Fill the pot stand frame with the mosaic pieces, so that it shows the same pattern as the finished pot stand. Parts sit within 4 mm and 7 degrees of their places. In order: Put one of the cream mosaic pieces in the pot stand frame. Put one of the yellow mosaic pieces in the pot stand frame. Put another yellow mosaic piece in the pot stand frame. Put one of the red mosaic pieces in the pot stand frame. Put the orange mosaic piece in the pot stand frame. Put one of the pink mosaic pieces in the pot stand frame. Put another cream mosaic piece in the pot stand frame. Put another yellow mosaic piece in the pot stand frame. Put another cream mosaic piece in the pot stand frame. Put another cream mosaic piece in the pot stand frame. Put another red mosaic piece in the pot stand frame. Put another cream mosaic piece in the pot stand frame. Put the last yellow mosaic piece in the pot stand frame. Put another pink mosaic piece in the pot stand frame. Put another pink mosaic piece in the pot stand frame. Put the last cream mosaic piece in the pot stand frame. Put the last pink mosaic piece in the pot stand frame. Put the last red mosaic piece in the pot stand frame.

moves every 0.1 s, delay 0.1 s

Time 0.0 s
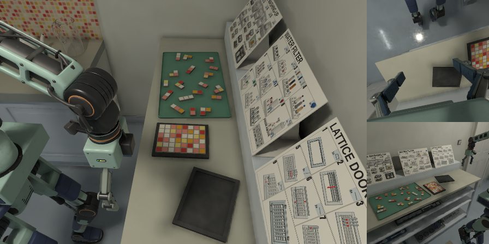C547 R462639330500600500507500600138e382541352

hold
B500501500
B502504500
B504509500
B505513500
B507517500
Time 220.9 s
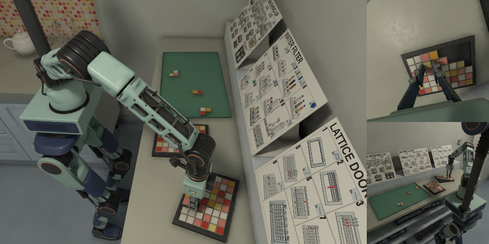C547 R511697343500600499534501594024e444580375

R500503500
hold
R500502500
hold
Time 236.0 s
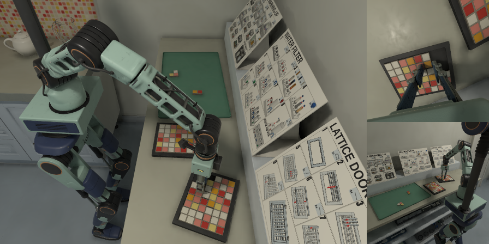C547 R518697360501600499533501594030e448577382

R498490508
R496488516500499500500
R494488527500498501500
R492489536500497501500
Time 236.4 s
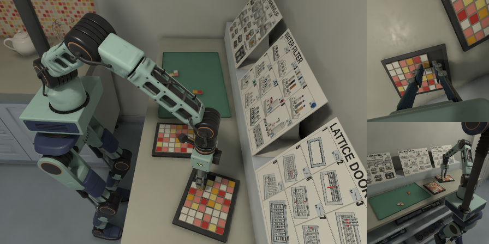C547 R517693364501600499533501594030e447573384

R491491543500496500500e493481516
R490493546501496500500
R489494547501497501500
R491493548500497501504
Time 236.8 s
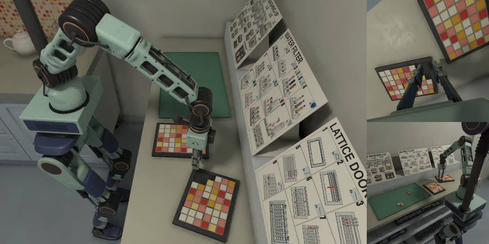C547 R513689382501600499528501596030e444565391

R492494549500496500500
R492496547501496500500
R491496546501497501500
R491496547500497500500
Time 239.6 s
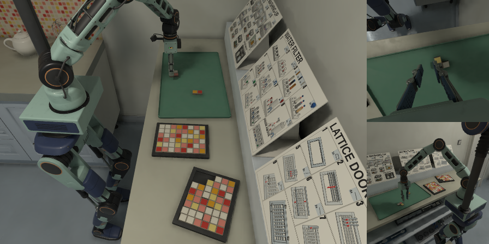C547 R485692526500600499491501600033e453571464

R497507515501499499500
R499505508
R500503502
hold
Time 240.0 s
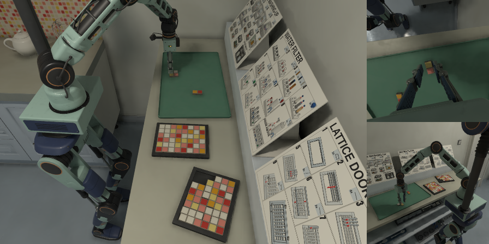C547 R484694532500600499490501599033e453573468

R500500500
hold
hold
R500503500
R501507499
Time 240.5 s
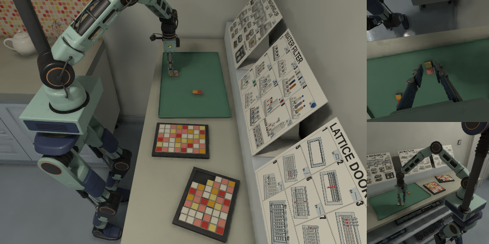C547 R484695532501600500490500599033e453573468

R501509499
R500510499
R500510499
R500509500
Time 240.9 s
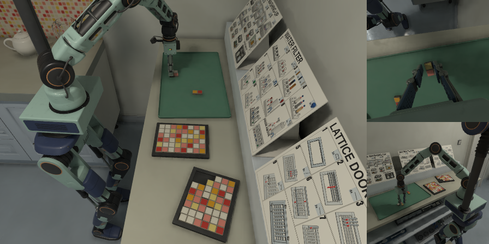C547 R484699532500600499490501599033e454575468

R500506500
R500504500
hold
hold
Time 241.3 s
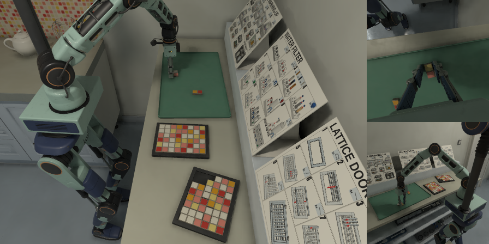C547 R484701531500600500490501599033e455576469

hold
R500500500500500500484
hold
hold
hold
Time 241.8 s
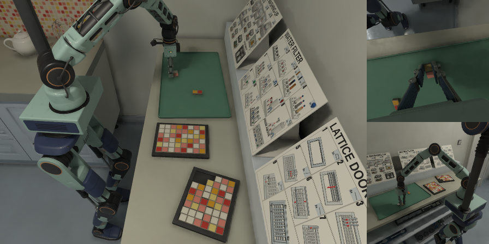C547 R484701532501600500490501599024e455576469

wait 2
R500499500500500500504
R499497501
R499496501
R500495501
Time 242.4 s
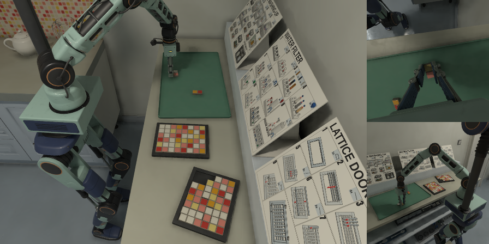C547 R484701532501600500490501599024e454576469

R500493500
R500491498
R501489492500503500500
R503487484500506500500
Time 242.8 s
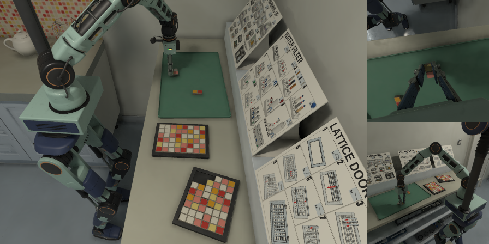C547 R484697531501600500490500599024e453574468

R506486473500510501500e498484479
R506487464500513501500
R508489458500515500500
R510491455499517500500
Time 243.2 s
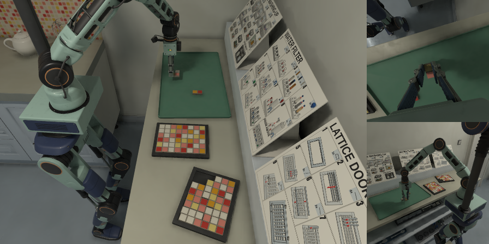C547 R487691516501600500509500600024e451565458

R510493453499517501500
R510496453500517501500
R510496454500517500500
R510495455499517500500e494490478
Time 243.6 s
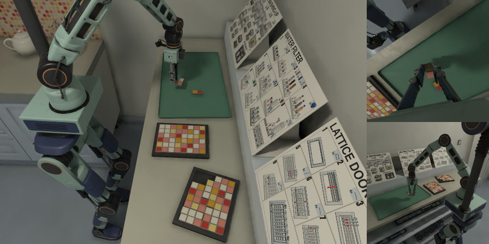C547 R491689496500600500535500594024e447559448

R511496456499517500500
R512497456499517500500
R511499457500517500500
R510501455500517500500
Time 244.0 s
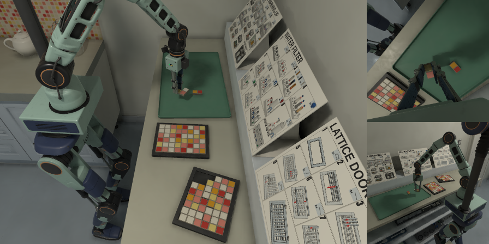C547 R496688476500600500558500582024e445556439

R510500455499517500500
R510499456499517500500
R509499457499517500500
R509499455500517500500
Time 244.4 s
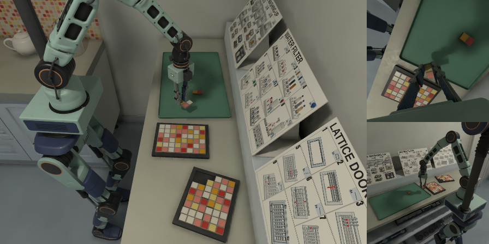C547 R499688459500600500575500566024e444554434

R510500455500516500500
R511502455499516500500e502502481
R511502455499517500500
R511501455499517500500
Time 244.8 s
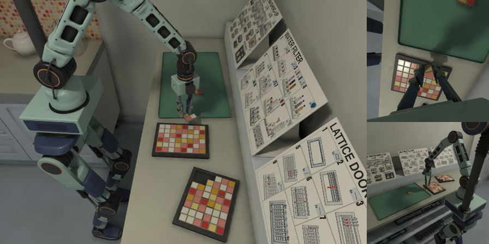C547 R504688439499600499589501545024e444554426

R510501454500517500500
R509502454500517499500
R509502453499517499500
R509501455499517500500
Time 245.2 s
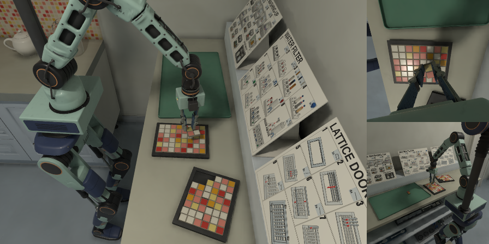C547 R508689416500600500598500517024e446557418

R509502457500517500500
R510504457500517499500
R510505455499517500500
R509506453499517500500
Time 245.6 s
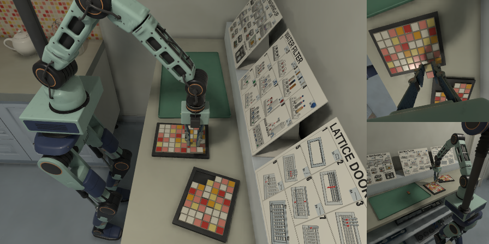C547 R512690397499600500600501491024e449561411

R508508456499515499500
R506509462500514499500
R505510469500511500500
R505510477499508500500e506512486
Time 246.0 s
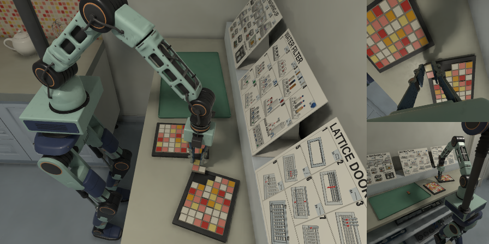C547 R515694380499600500596501471024e453567404

R503509486499505499500
R501507493500503499500
hold
hold
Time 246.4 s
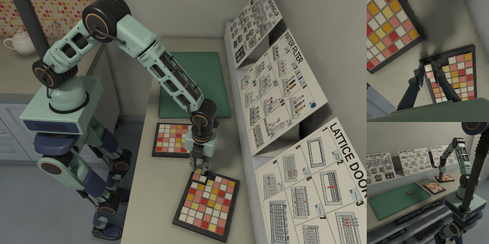C547 R516697376500600500594500466024e454570401

hold
hold
R501500500
R501501500
R500502500
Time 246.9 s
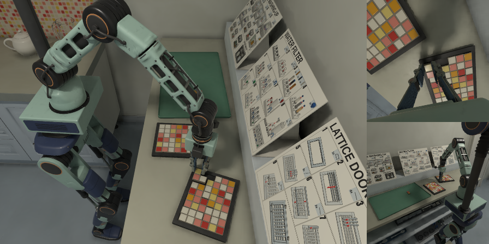C547 R516697376500600500594500466024e454570401

R500502500
R500503500
R500503499
R500502499
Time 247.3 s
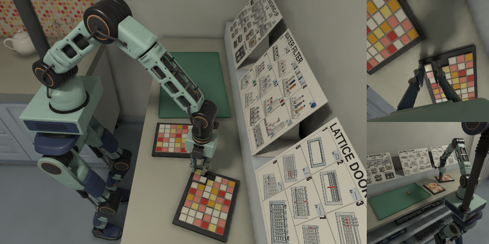C547 R516698376500600500594500466024e454570401

R500501500
R500501500
hold
R499500499
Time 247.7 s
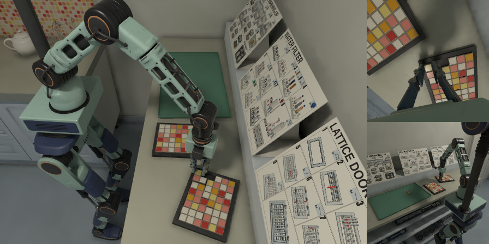C547 R516699376500600500594500466024e455571401

hold
R500500499
hold
hold
hold
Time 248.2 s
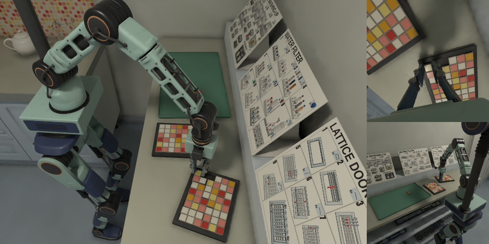C547 R516699376500600500594500466024e455571400

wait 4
R500501500
R500502500
hold
R500501500
hold
R500501501
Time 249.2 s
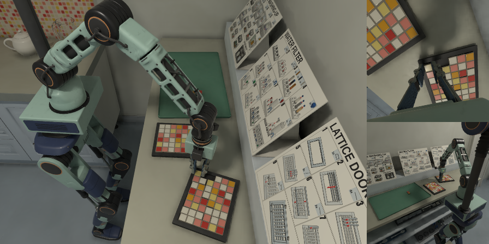C547 R516700376500600500594500466024e455571400

hold
R499500500
hold
hold
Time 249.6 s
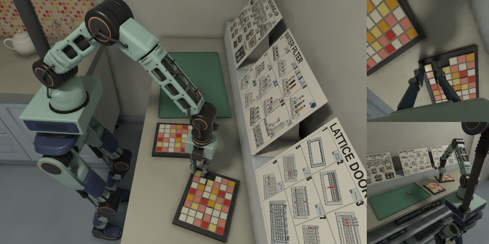C547 R516700376500600500594500466024e455571400

hold
R499500500500500501515
R499500500500500501506
hold
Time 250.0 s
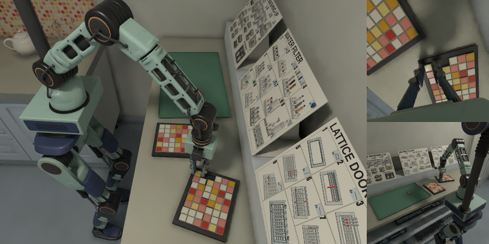C547 R516700376499600500594501466031e455571400

hold
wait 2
R500499500
R500497500
R501496500
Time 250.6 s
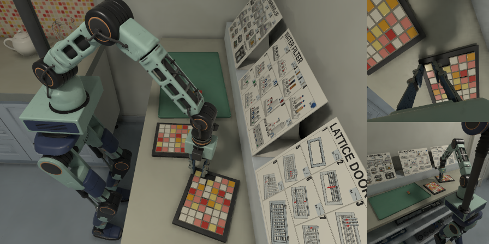C547 R516700376499600500594501466030e455571401

R501495500
R500494500
R500492501
R500488507500499500500
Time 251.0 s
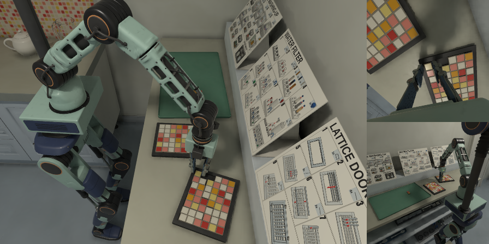C547 R516698376499600500594501466030e454570401

R500484515500499500504
R500485527500498500500
R500489537500497500508
R501493544500497500500
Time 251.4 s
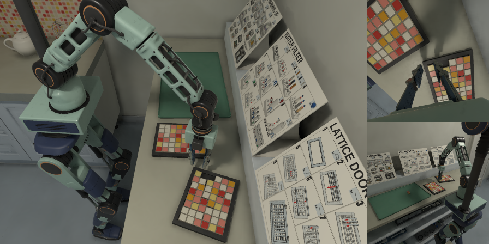C547 R516691384500600500595500468037e451564407

R503495547500497500504
R503496546500497500500
R502497547500496500504
R502496547501496500500
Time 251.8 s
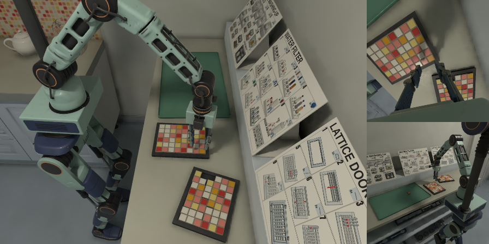C547 R517689402500600499596500472044e451562415

R501495547501497501503
R500497546500497501500
R500498546500496500503
R500499546500496500500
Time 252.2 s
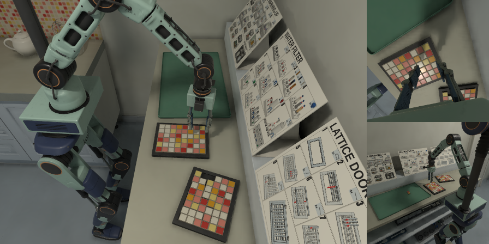C547 R517688425499600499598501478055e451560427

R501498545501497500500e501501516
R502498546501497500500
R501499547500497500503
R500500550500496500500
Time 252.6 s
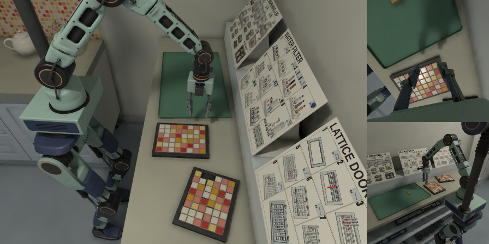C547 R518687442499600500598500482055e451560433

R501501549500496500500
R501502549501496500500
R501504548501497500500
R501505547500497500500e507511519
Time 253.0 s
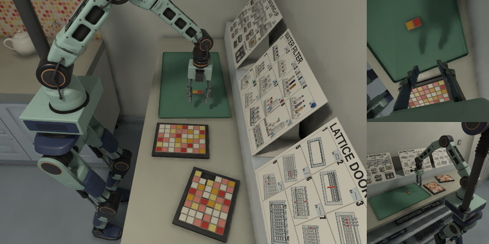C547 R518687467499600500599501488058e453564446

R502506548500496500500
R502508543501497499500
R500509538501497499500
R500508530
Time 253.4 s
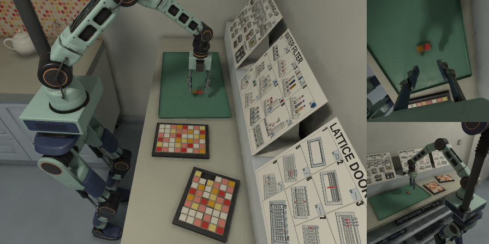C547 R519690486500600500600500493059e456569455

R501509523500499500500
R501509514500499500500
R500507507
R500504502
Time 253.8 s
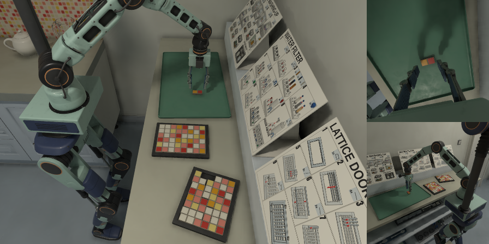C547 R519694495499600499600501495058e458573459

hold
hold
hold
R500503500
R500507501
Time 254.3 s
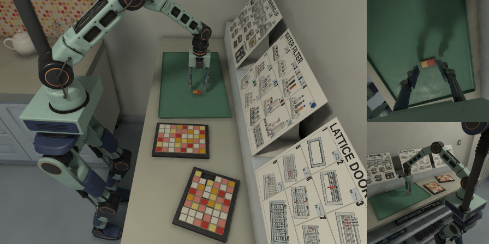C547 R519695495500600499600500495059e458574459

R500510501
R500510501
R500510500
R500509500
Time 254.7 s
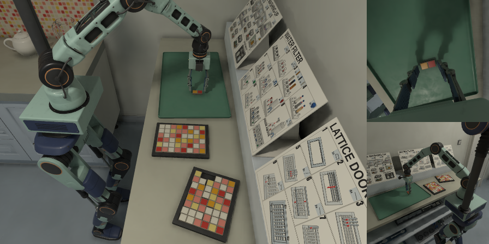C547 R519698495499600499600501495058e459576460

R500506500
R500504500
hold
R500501500
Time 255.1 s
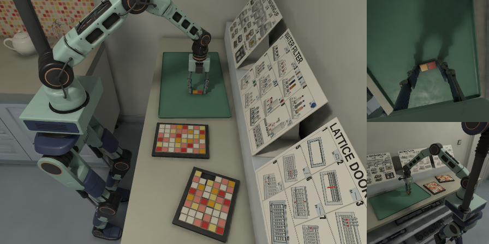C547 R519701495499600499600501495058e460577461

hold
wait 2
R500501500500500500484
hold
hold
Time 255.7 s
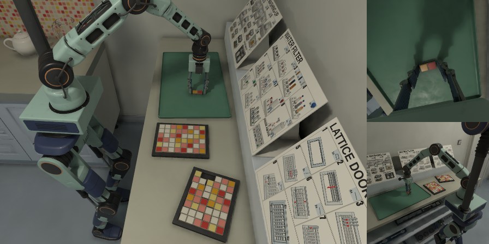C547 R519702495499600499600500495049e460577461

hold
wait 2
R500499500
R499497500
R499496500
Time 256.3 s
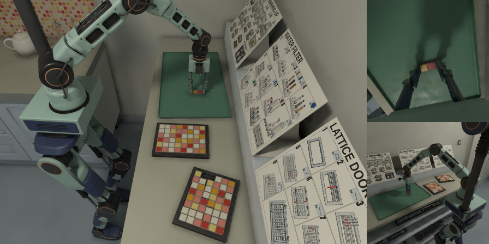C547 R519702495500600499600500495049e460577461

R499495501
R500493500
R500492499500499500500
R501490494500496500500
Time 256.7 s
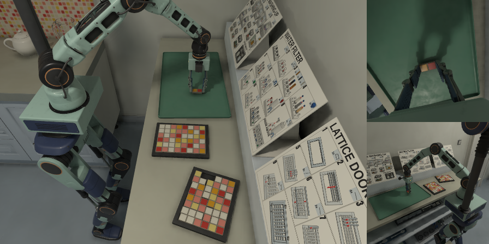C547 R519699495500600499600500496049e459575460

R501488489500493500500
R501488483500489500500
R501490478500486500500
R502492475500483501500
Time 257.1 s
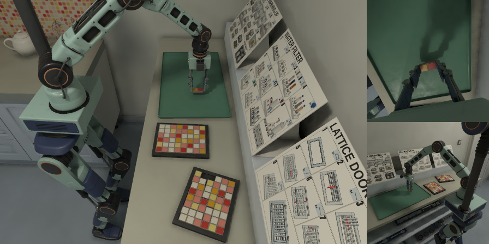C547 R519694488500600499599500512049e457571455

R503493474500482501500
R502494473500482501500
R501494473500482500500
R501495473500482500500e500494477
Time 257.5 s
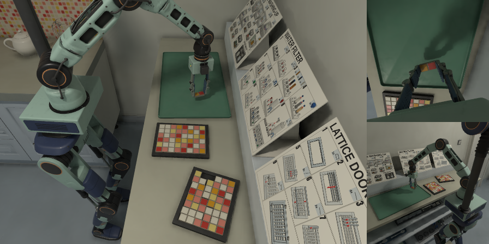C547 R520691478499600499594501535049e458569448

R502496473500482500500
R502497472500483500500
R502497473500483500500
R502498473500482501500
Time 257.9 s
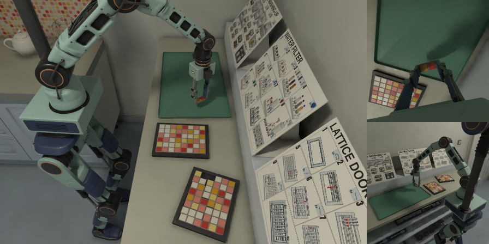C547 R521689465500600500579500561049e457566436

R503498473500482501500
R503498473500482500500
R502498474500482500500
R501498473499482500500
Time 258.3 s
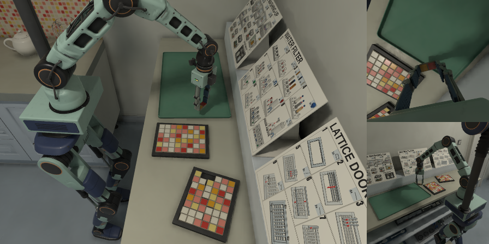C547 R522689455500600500562500579049e457565430

R500498472500482500500
R500499472500482500500
R500500473500483500500
R501501473500483500500
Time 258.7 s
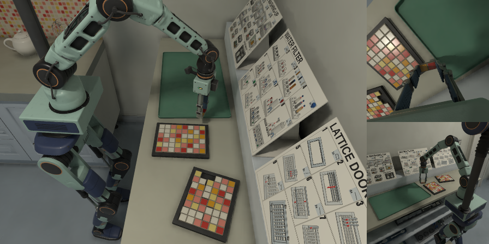C547 R522688441500600500535500594049e455565420

R502500473500482500500e498503478
R502499474500482500500
R502499474500483500500
R501499474499482500500
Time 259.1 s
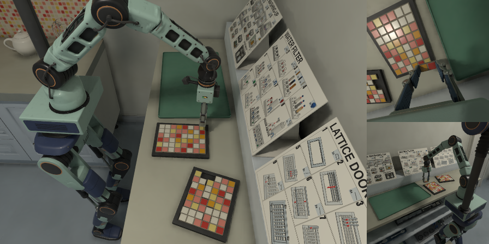C547 R523688430500600500509500600049e454566411

R501500473499482500500
R501500473500483500500
R502499473500482500500
R501500472500482500500
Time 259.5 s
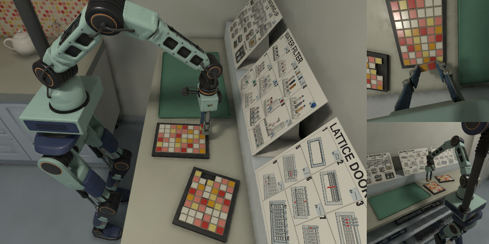C547 R523688418500600499481501598049e453567404

R500502471500482500500
R500503472500482500500
R501502472500482500500
R502502473500482500500
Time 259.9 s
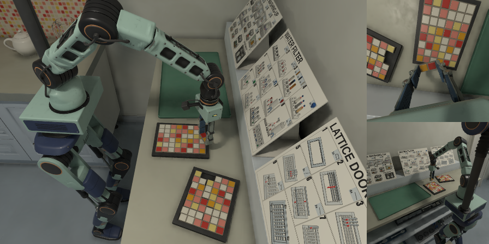C547 R523689407500600500458500591049e451569397

R502503473500483500500e497510480
R501503473499482500500
R501502473500482500500
R501502474500482500500
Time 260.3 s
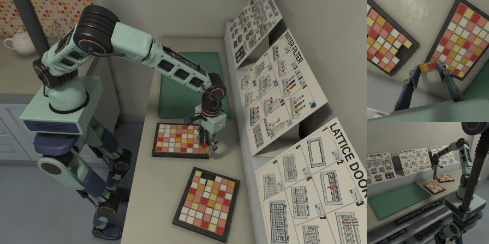C547 R524690396500600500435501576049e450572389

R501504472500483500500
R500505472500483500500
R500506474500483499500
R501506476499483499500
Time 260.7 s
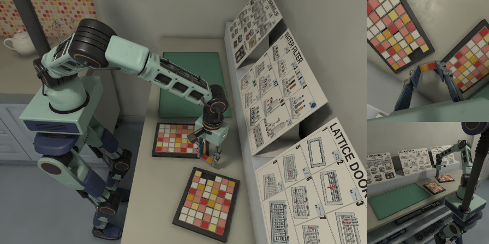C547 R524692382500600500416500554049e448578380

R502507477499485500500
R501508482500488500500
R501508487500491500500
R500507492500494500500
